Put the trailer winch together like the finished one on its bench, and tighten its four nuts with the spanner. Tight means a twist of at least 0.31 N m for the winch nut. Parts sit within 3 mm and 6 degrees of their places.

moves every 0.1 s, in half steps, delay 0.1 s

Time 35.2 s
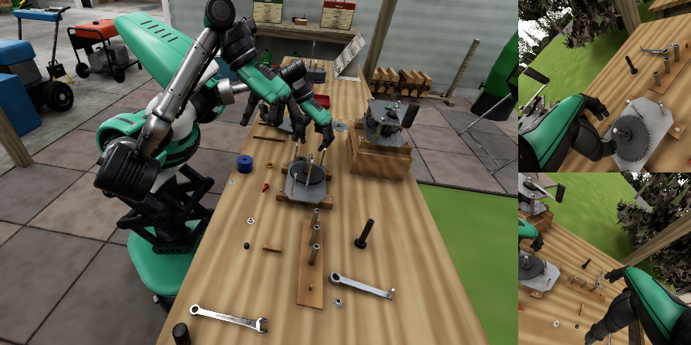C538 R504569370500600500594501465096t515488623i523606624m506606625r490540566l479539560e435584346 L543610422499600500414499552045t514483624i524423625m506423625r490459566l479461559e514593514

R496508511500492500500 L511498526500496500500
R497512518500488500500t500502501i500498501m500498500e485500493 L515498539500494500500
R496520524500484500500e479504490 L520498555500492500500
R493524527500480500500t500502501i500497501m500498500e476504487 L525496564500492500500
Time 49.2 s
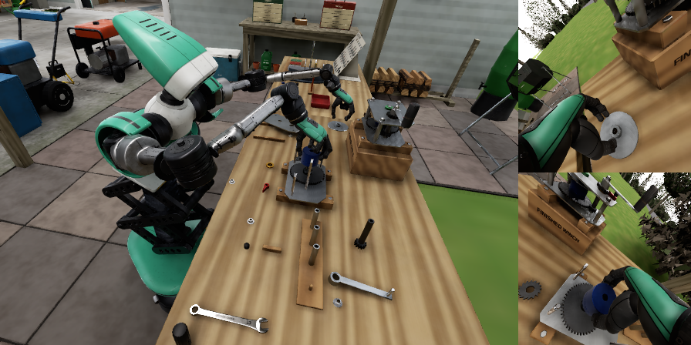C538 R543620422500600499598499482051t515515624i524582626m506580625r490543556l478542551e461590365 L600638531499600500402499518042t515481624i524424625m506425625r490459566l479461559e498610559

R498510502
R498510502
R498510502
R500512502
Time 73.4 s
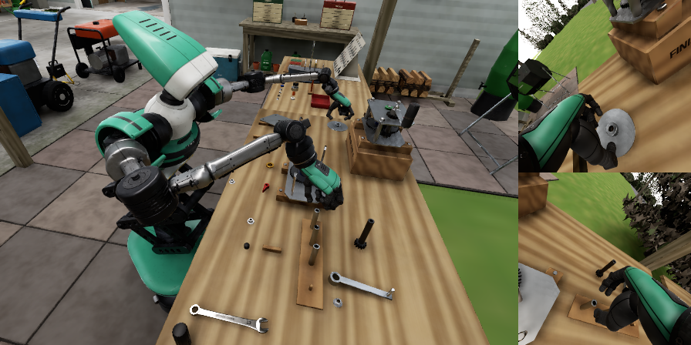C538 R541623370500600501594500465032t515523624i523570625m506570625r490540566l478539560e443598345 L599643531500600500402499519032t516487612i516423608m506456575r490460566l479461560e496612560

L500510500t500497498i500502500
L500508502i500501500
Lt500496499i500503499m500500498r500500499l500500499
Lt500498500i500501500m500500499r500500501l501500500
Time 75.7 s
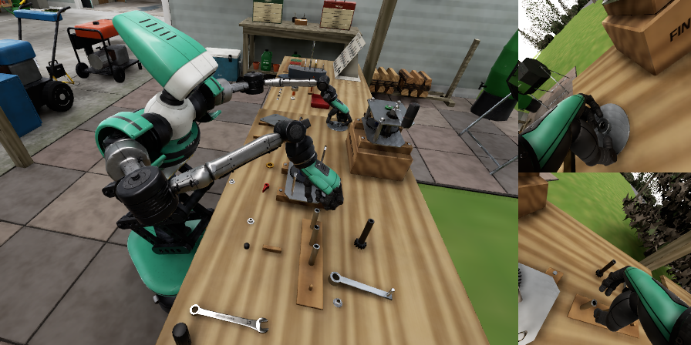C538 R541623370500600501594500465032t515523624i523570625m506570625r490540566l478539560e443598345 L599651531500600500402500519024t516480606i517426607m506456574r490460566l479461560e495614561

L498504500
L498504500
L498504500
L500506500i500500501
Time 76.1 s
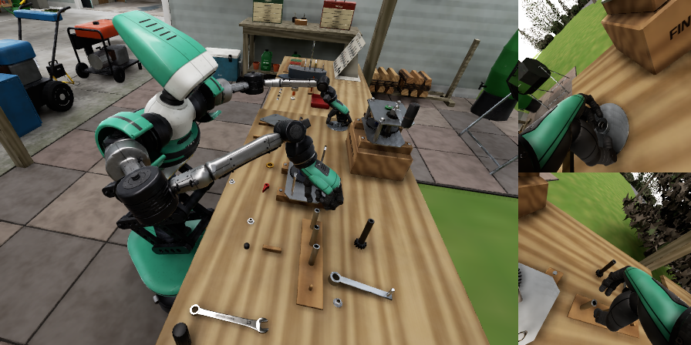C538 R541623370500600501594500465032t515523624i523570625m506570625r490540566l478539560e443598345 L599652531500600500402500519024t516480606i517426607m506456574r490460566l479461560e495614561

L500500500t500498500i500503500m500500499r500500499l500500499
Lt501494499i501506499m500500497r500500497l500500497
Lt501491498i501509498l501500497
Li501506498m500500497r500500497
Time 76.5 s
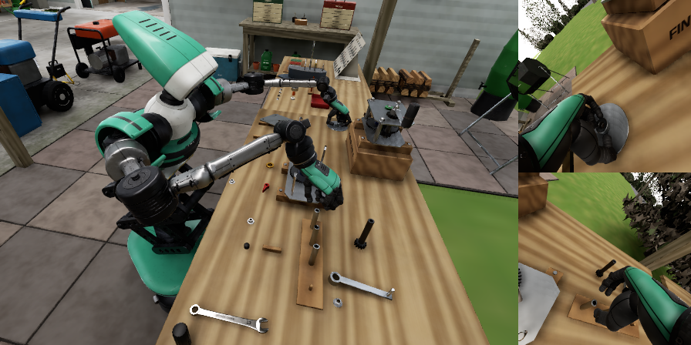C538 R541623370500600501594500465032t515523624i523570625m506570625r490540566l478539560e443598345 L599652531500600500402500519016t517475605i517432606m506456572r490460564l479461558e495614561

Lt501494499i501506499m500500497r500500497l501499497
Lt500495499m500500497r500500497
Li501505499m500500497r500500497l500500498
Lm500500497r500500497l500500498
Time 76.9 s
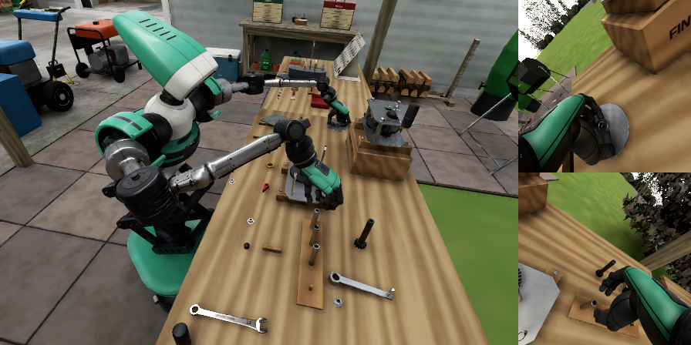C538 R541623370500600501594500465032t515523624i523570625m506570625r490540566l478539560e443598345 L599652531500600500402500519013t517472605i518433606m506456569r490460561l479460555e495614561

L500496500t501494499i501506499m500500497l500500498
L500490500t500496499i500505499m500500497r500499497l500499498
L500484500t500498499i500503499m500500497
L498480500t500498499i500502499m500499499l500499499
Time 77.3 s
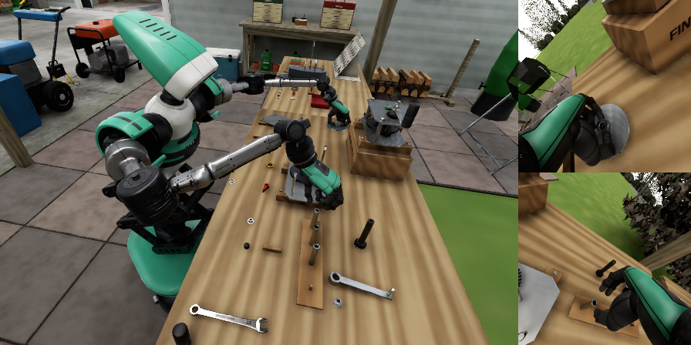C538 R541623370500600501594500465032t515523624i523570625m506570625r490540566l478539560e443598345 L600651531499600500402499519013t517472606i517434607m506456564r490459557l479460552e496614561

L498478500t500499499m500500501r499499501l500499501
L498476500i500501500m500500503r500499502l500500502
L500476500m500500504r500500503l500501503
L500480500t500502501i500498501m500500509r500502508l501502507
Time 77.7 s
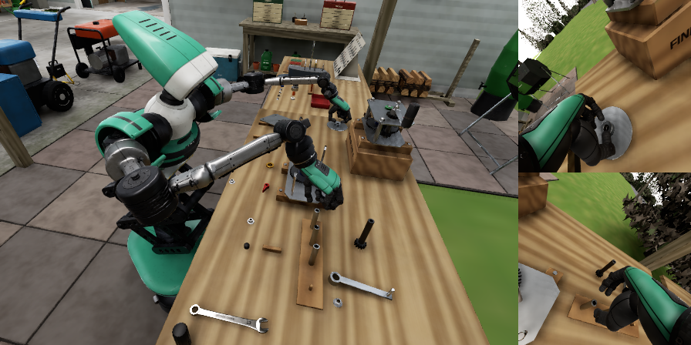C538 R541623370500600501594500465032t515523624i523570625m506570625r490540566l478539560e443598345 L599647531500600500402500519011t517471605i518435607m506456566r490458559l479459553e496613561

L500500500m500501507l500501506
Li500498500m500500505
Ll500500501
hold
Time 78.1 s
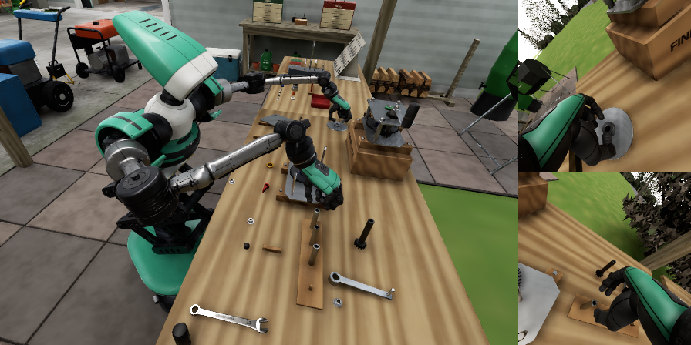C538 R541623370500600501594500465032t515523624i523570625m506570625r490540566l478539560e443598345 L599646531500600500402500519014t517473606i518432608m506456574r490460566l479461560e496613560

hold
Lt500501500
L499500504t499506500i499494500
L501500506
L501504506
L500508502
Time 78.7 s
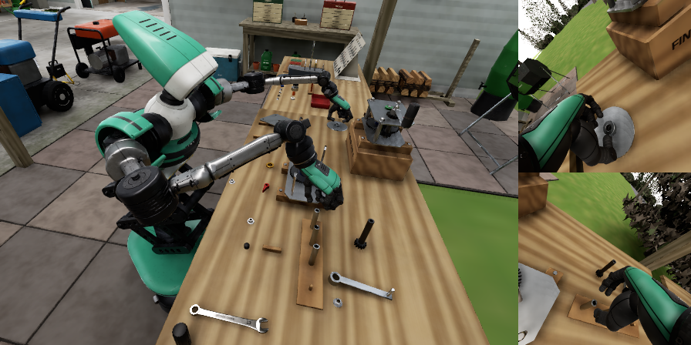C538 R541623370500600501594500465032t515523624i523570625m506570625r490540566l478539560e443598345 L600646532500600500402500519022t517479606i517427608m506456574r490460566l479461560e496613560

L498512502
L498514500
L500514500
L500512500
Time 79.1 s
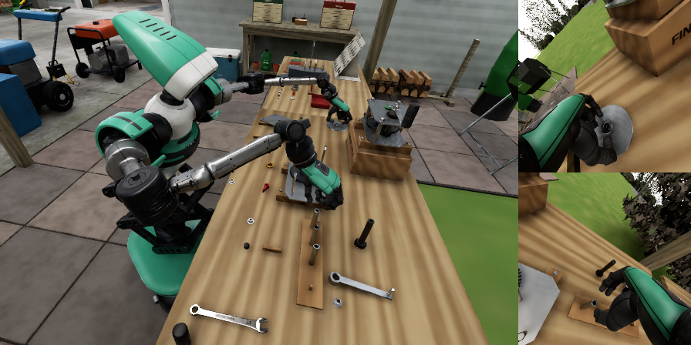C538 R541623370500600501594500465032t515523624i523570625m506570625r490540566l478539560e443598345 L599649532500600500402500519023t516479606i517426608m506456574r490460566l479461560e496614561

L500508500
hold
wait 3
L500500500
L498502500
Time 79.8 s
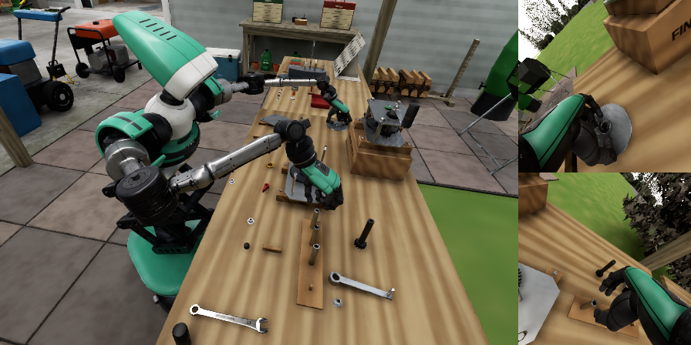C538 R541623370500600501594500465032t515523624i523570625m506570625r490540566l478539560e443598345 L600651532500600500402500519023t516479606i517426608m506456574r490460566l479461560e495614561

hold
L500502500
L500502500
L500502500
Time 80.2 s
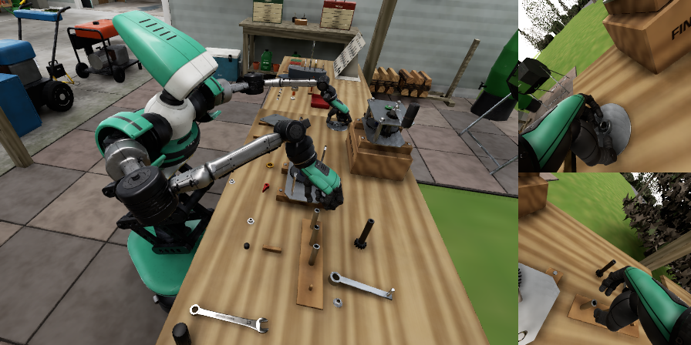C538 R541623370500600501594500465032t515523624i523570625m506570625r490540566l478539560e443598345 L600651532500600500402500519023t516479606i517426608m506456574r490460566l479461560e495614561

L500502500
L500502500
L498502500
hold
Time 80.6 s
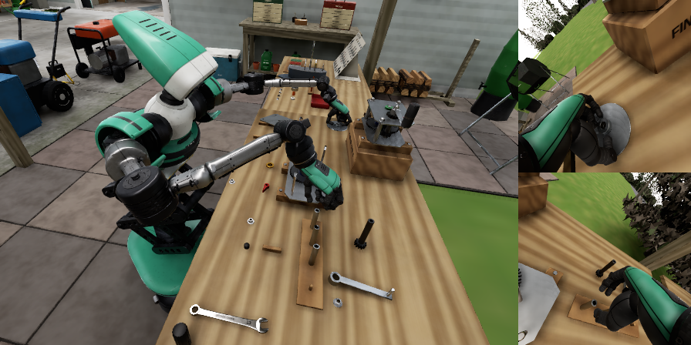C538 R541623370500600501594500465032t515523624i523570625m506570625r490540566l478539560e443598345 L600652532500600500402500519023t516479606i517426607m506456574r490460566l479461560e495614561

hold
L500502500
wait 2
Lt501495500i501504501
hold
Li500505500
Lt500498500i500505500
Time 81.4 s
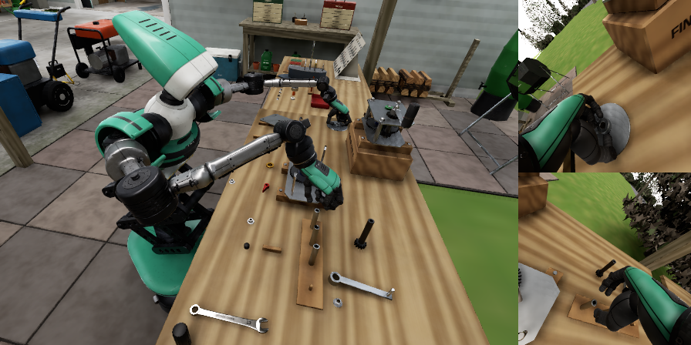C538 R541623370500600501594500465032t515523624i523570625m506570625r490540566l478539560e443598345 L600652532500600500402500519018t517476606i517429607m506456574r490460566l479461560e495614561

Li500505500
L500502502t500499500i500504501
Lt500497500i500499500
Lt500501500i500501500
Lt500498499i500503499m500500499r500499499l500500499
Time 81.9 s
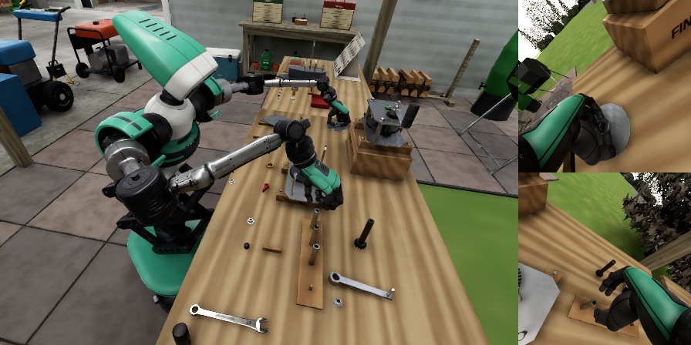C538 R541623370500600501594500465032t515523624i523570625m506570625r490540566l478539560e443598345 L600652532500600500402500519014t517473606i517433607m506456574r490460566l479461560e495614561

Lt500496498i501506498m500500497r500500497l500500497
Lt500495498i501506498l501500497
Lt500495499i501506499m500500497r500500497
Lm500500497r500500497l501499498
Lm500500497r500500497l500500498
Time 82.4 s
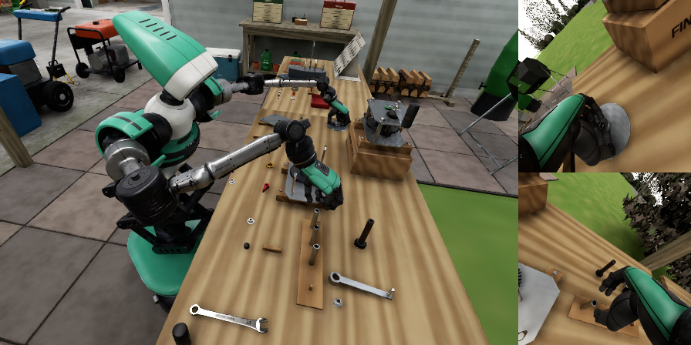C538 R541623370500600501594500465032t515523624i523570625m506570625r490540566l478539560e443598345 L600652532500600500402500519013t517473606i518434607m506456570r490460563l479461557e495614561

Lt500495498i501506498m500500497r500500497l500500498
L500500500m500500497r500500497l500500498
L500496500
L500490500m500500497r500499498l500499498
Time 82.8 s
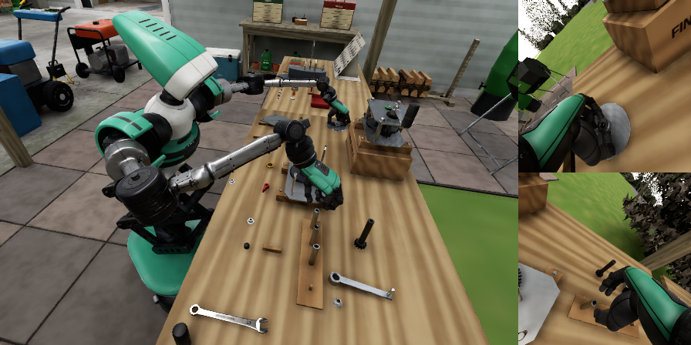C538 R541623370500600501594500465032t515523624i523570625m506570625r490540566l478539560e443598345 L600652532500600500402500519012t517472606i518434607m506456567r490460559l479460554e495614561

L500482500
L500476500
L498474500m500499498r500499499l500499499
L498476500
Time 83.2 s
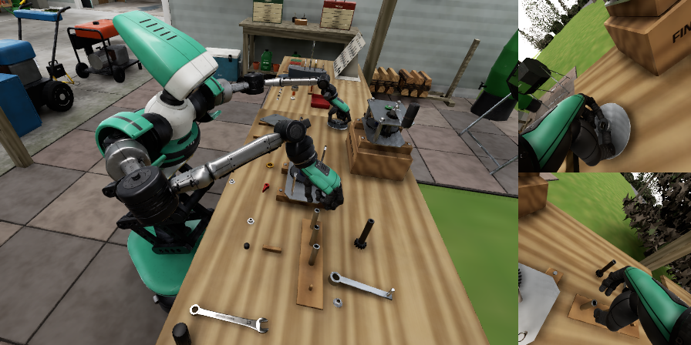C538 R541623370500600501594500465032t515523624i523570625m506570625r490540566l478539560e443598345 L600649532500600500402499519012t517472606i518434607m506456564r490459558l479459552e496614561

L500476500
L500478500r500499499
L500480500
L498486500
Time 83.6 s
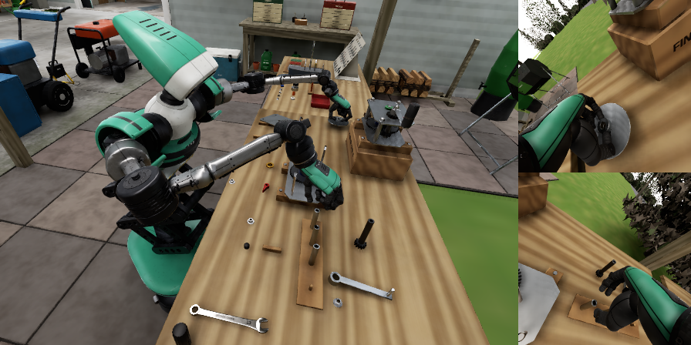C538 R541623370500600501594500465032t515523624i523570625m506570625r490540566l478539560e443598345 L600644532500600500402500519013t517472606i518434607m506455563r490458556l478459551e496613560

hold
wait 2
L496494497
L493490493
L486480485
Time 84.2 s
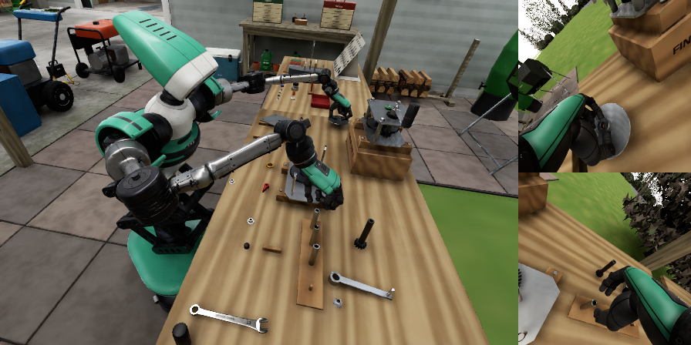C538 R541623370500600501594500465032t515523624i523570625m506570625r490540566l478539560e443598345 L599644532500600500402499519013t517472606i518434607m506455563r490458556l478459551e496613560

L477472480
L471462472
L466456463500502500500
L463452457500506502500
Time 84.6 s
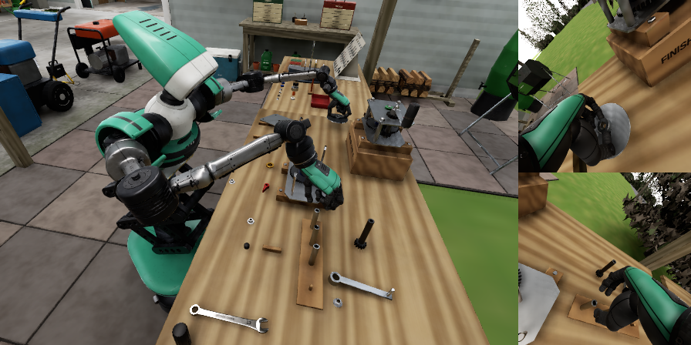C538 R541623370500600501594500465032t515523624i523570625m506570625r490540566l478539560e443598345 L595638527500600500402500519013t517472606i518434608m506455563r490458556l478459551e494611562

L462454454500508502500
L462456452500508502500
L462456450500508500500
L464456451500510500500
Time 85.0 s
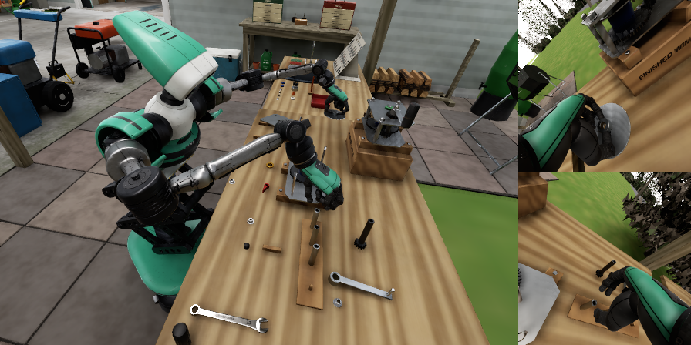C538 R541623370500600501594500465032t515523624i523570625m506570625r490540566l478539560e443598345 L588630519499600501403499523013t517472606i518434608m506455563r490458556l478459551e494610562

L464458453498510502500
L464456453498510502500e505486495
L464458451500510502500
L465462449500508500500
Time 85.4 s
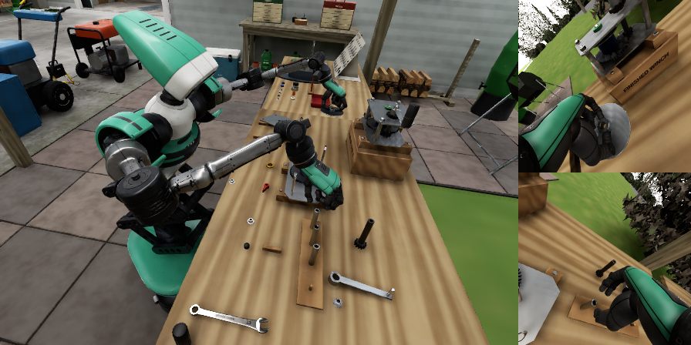C538 R541623370500600501594500465032t515523624i523570625m506570625r490540566l478539560e443598345 L581622509499600500405499530013t517472606i518434608m506455563r490458556l478459551e495608561

L465468445500508500500
L468476443
L471486438
L473492434
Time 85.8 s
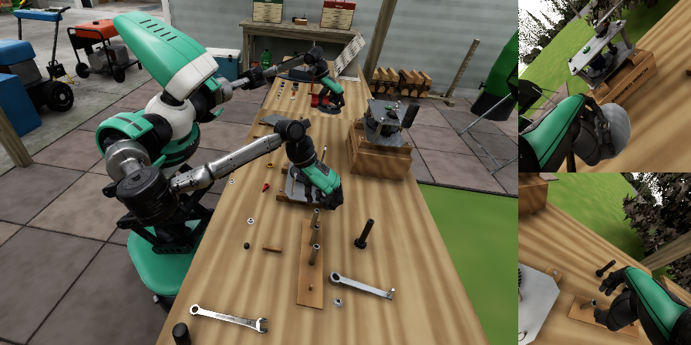C538 R541623370500600501594500465032t515523624i523570625m506570625r490540566l478539560e443598345 L574615498499600500406499535013t517472606i518434608m506455563r490458556l478459551e497607559

L474496432
L474496432
L472498434e519490475
L472496434
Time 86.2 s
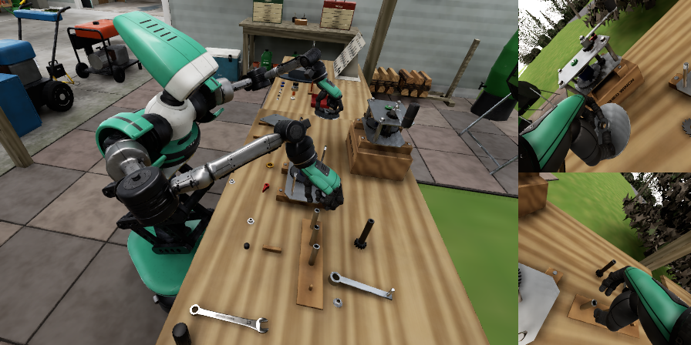C538 R541623370500600501594500465032t515523624i523570625m506570625r490540566l478539560e443598345 L568615482499600500406499535013t517472606i518434608m506455563r490458556l478459551e502605553

L472496434500502500500
L474498432
L474498432
L472498432
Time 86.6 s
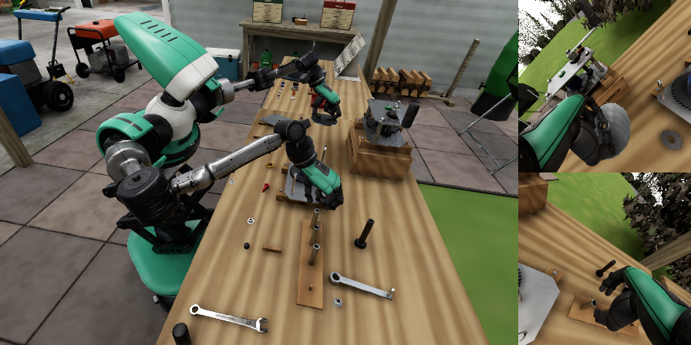C538 R541623370500600501594500465032t515523624i523570625m506570625r490540566l478539560e443598345 L562615469499600500406499535013t517472606i518434608m506455563r490458556l478459551e507604545

L474496432
L474498432
L474496432e517486452
L472496432
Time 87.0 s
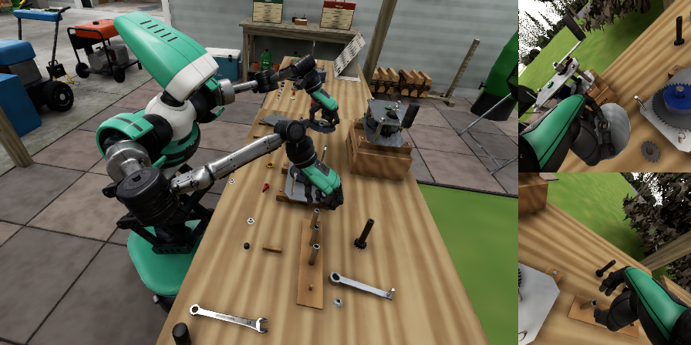C538 R541623370500600501594500465032t515523624i523570625m506570625r490540566l478539560e443598345 L558614456499600500406499535013t517472606i518434608m506455563r490458556l478459551e510603538

L472496432
L472502432
L474498430
L474496432e510484445
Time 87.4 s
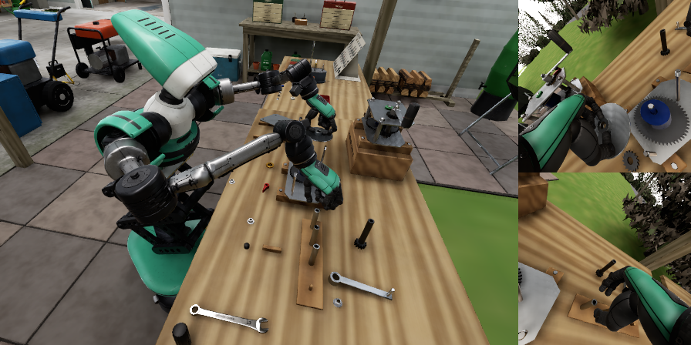C538 R541623370500600501594500465032t515523624i523570625m506570625r490540566l478539560e442597345 L552614442499600500406499535013t517472606i518434608m506455563r490458556l478459551e514601528

L472494434
L475498438
L478504445
L483512460
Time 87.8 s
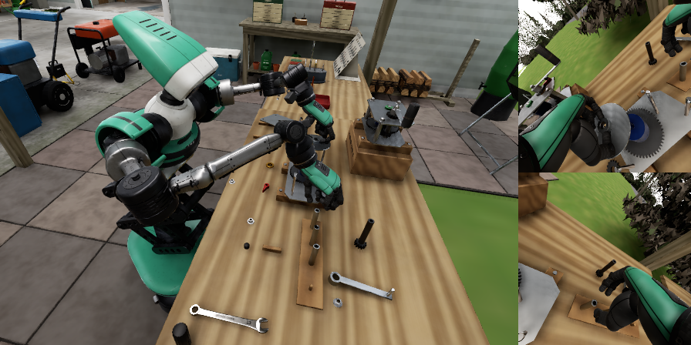C538 R541623370500600501594500465032t515523624i523570625m506570625r490540566l478539560e443598345 L547614427499600501406499535013t517472606i518434608m506455563r490458556l478459551e516598514

L489514474
L494514487
L499512496
hold
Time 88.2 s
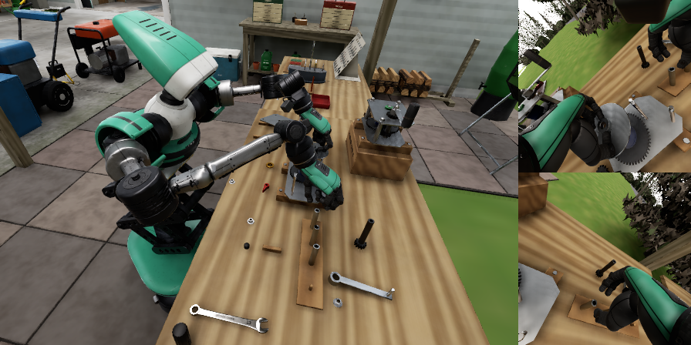C538 R541623370500600501594500465032t515523624i523570625m506570625r490540566l478539560e443598345 L545617422499600500406499535013t517472606i518434608m506455563r490458556l478459551e516599511

hold
L498498500
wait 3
L498498502
L495498505
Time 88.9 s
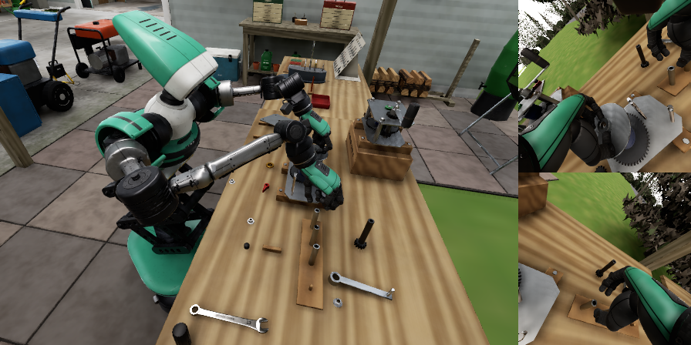C538 R541623370500600501594500465032t515523624i523570625m506570625r490540566l478539560e443598345 L545618422499600500406499535013t517472606i518434608m506455563r490458556l478459551e516600511

L493500505
L495500503
L498504502t501496498r499499499
L500506500
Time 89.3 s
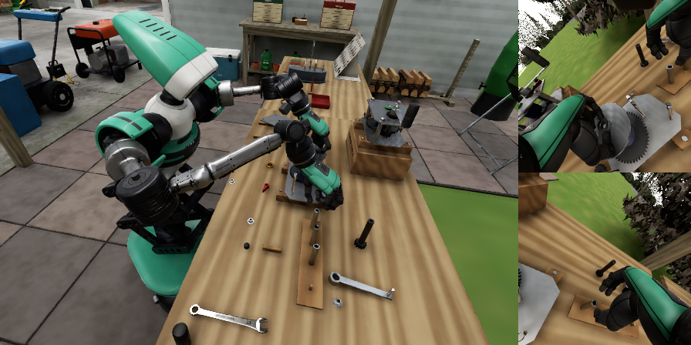C538 R541623370500600501594500465032t515523624i523570625m506570625r490540566l478539560e443598345 L544619422499600500406499535013t517472606i518434608m506455563r490458556l478459551e516600512

L500510500
L500510500e499500504
L498510502
L498508502
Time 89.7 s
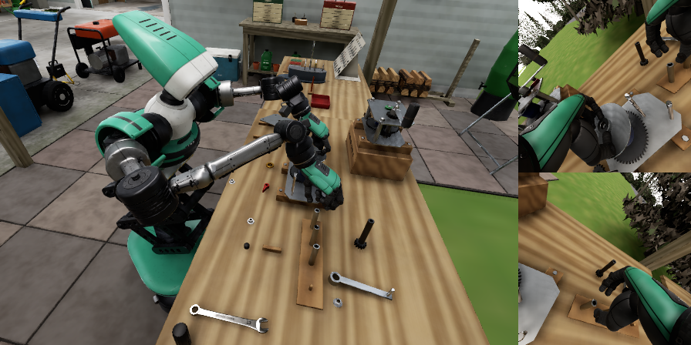C538 R541623370500600501594500465032t515523624i523570625m506570625r490540566l478539560e443597345 L544621422499600500406499535013t518472606i518434608m506455563r490457556l478458551e516601513

L498510500
L498510500
L498508500
L498508502
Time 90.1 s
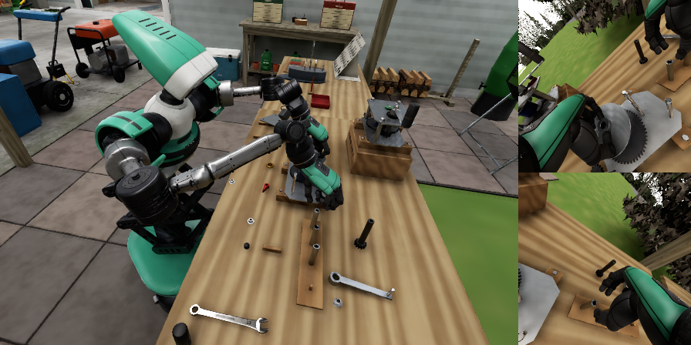C538 R541623370500600501594500465032t515523624i523570625m506570625r490540566l478539560e443597345 L544623422499600500406499535013t518472606i518434608m506455563r490457556l478458551e516602513

L498510502
L498510500
L498510500
L498510502
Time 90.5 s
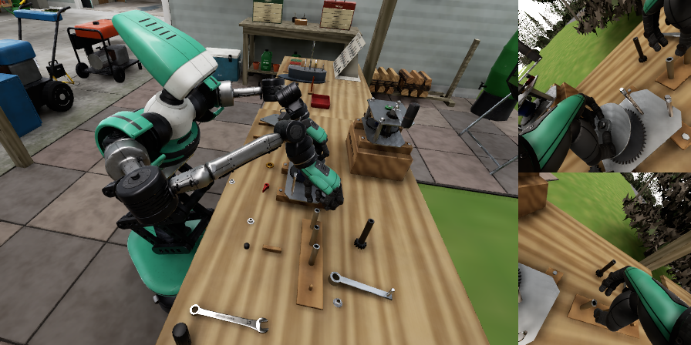C538 R541623370500600501594500465032t515523624i523570625m506570625r490540566l478539560e443597345 L544626422499600500406499535013t518472606i518434608m506455563r490457556l478458551e516603514

L498510502
L498508502
L498508500
L498510500
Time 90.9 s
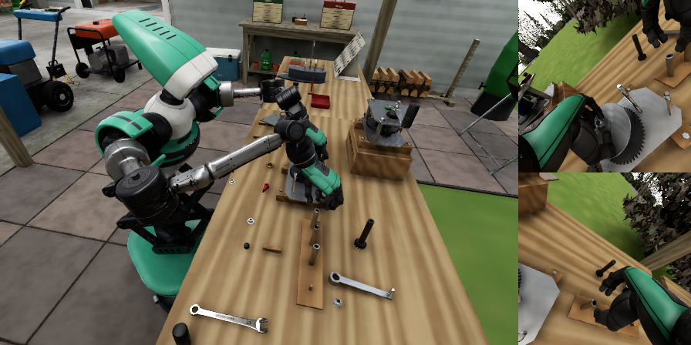C538 R541623370500600501594500465032t515523624i523570625m506570625r490540566l478539560e443597345 L544628422499600500406499535013t518472606i518434608m506455563r490457556l478458551e516604514

L498498500
hold
hold
hold
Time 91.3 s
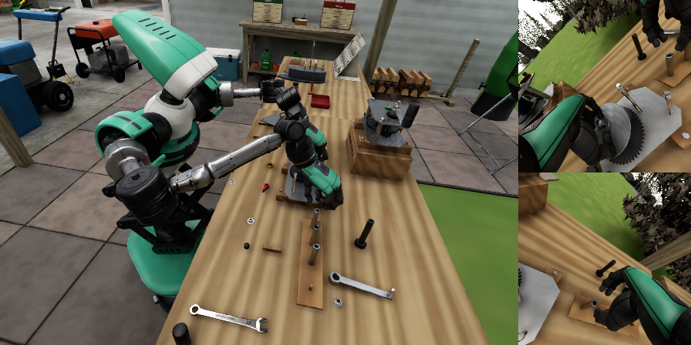C538 R541623370500600501594500465032t515523624i523570625m506570625r490540566l478539560e443597345 L544629422499600500406499535013t518472606i518434607m506455563r490457556l478458551e516604514

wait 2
Lt500496499i501507497
Lt500498500i500503499
Lt500501500i500500501
Li500499500
Lt500502500i500498500
L500500502t500502500i500498500
Lt500504500i500497500
Lt499506500i499493499m500501505r500501502l500501503
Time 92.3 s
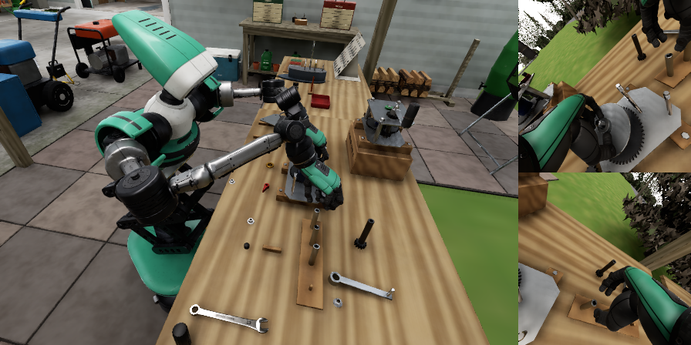C538 R541623370500600501594500465032t515523624i523570625m506570625r490540566l478539560e443597345 L544628422499600500406499535016t518474606i517432608m506455563r490457556l478458551e516604514

Li499492499m500502507r500502506
Lt499503500i499496500m500502508r500501504
Lm500500503l501502503
L498494500i500501500m500500503r501502503l501502503
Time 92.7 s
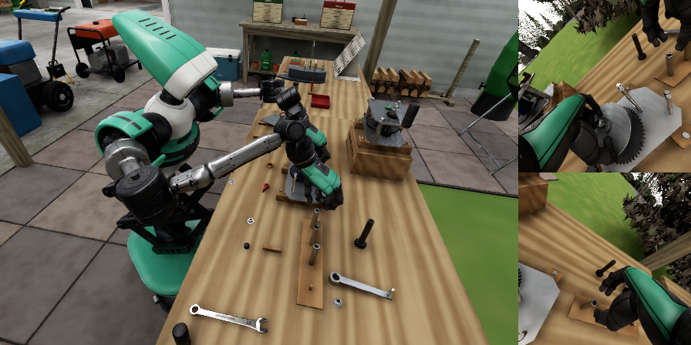C538 R541623370500600501594500465032t515523624i523570625m506570625r490540566l478539560e443597345 L544628423499600500406499535025t517480606i516424607m506457570r490459560l478460554e516604514

L498486500i500501500m500500504r501502504l501501503
L498470498m500499504
L500454500m500499503r500500502l500500502
L500442500m500499501
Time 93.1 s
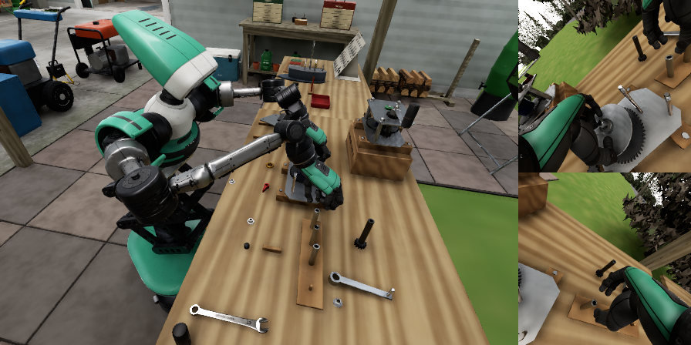C538 R541623370500600501594500465032t515523624i523570625m506570625r490540566l478539560e443597345 L544626422499600500406499535025t517481606i516425607m506457574r491461564l479461558e516603513

L498440502r499499501
L498448500
L500464500r500499501
L500482500l500500501
